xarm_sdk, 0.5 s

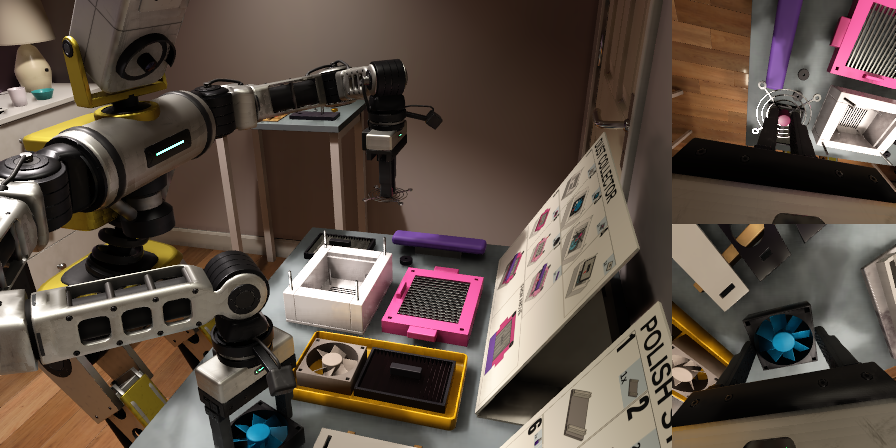R 399 -287 827, 0 0 -100, -34 -94 0, 82. L 410 243 943, 0 0 -100, 1 -100 0, 16. Base. Camera 710 -734 1351, -35 83 -43, 93 36 -6
right.set_servo_cartesian([398.9, -287.4, 827.3, 179.9, 0.0, -19.8])
right.set_gripper_position(636)
left.set_servo_cartesian([409.6, 243.3, 942.7, 179.9, 0.1, 0.5])
left.set_gripper_position(127)
base.move(0.0, 0.0, 0.0)

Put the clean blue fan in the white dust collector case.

right.set_servo_cartesian([399.7, -288.0, 836.7, 179.9, 0.0, -19.7])
right.set_gripper_position(566)
left.set_servo_cartesian([409.6, 243.2, 942.7, 179.9, 0.1, 0.5])
left.set_gripper_position(81)
base.move(-0.1, 0.0, 0.0)
